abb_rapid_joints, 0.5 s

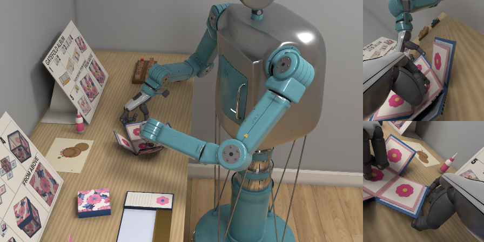R joints 6 32 -21 123 15 -69 42, 431 -201 7, 4 20 -98, 100 -5 3, 22, tips 17 21 107, 16 73 108, 6 44 74. L joints 46 14 -57 82 80 -58 -56, 424 -69 13, -2 -28 -96, 9 95 -28, 0, tips 21 -44 80, 17 -51 125, 6 -44 75. Torso joints 300. Base. Camera 857 1322 1040, -32 -78 -54, -93 36 3
T_ROB_R: MoveAbsJ [5.6,32.1,-20.8,123.3,14.6,-69.3,41.9], vmax, fine, tool0;
T_ROB_R: g_MoveTo 22.2;
T_ROB_R: Set_thumb [16.7,21.0,106.9];
T_ROB_R: Set_index [16.5,72.8,107.8];
T_ROB_R: Set_middle [6.0,43.5,74.4];
T_ROB_L: MoveAbsJ [45.6,14.0,-57.1,82.3,79.7,-57.8,-55.7], vmax, fine, tool0;
T_ROB_L: g_MoveTo 0.0;
T_ROB_L: Set_thumb [20.9,-44.0,80.2];
T_ROB_L: Set_index [16.7,-50.9,125.4];
T_ROB_L: Set_middle [6.4,-44.0,74.6];
Set_torso [299.9];
Set_base [0.0,0.0,0.0];

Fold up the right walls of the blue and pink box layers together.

T_ROB_R: MoveAbsJ [9.0,27.7,-19.5,128.2,21.4,-73.3,45.4], vmax, fine, tool0;
T_ROB_R: g_MoveTo 22.0;
T_ROB_R: Set_thumb [16.7,21.0,105.9];
T_ROB_R: Set_index [16.8,73.0,108.2];
T_ROB_R: Set_middle [6.0,43.5,74.5];
T_ROB_L: MoveAbsJ [45.4,13.8,-57.3,81.7,79.5,-57.8,-56.0], vmax, fine, tool0;
T_ROB_L: Set_thumb [20.9,-44.2,79.9];
T_ROB_L: Set_index [15.7,-54.4,125.4];
T_ROB_L: Set_middle [6.4,-44.0,74.5];
Set_base [0.1,0.1,0.0];
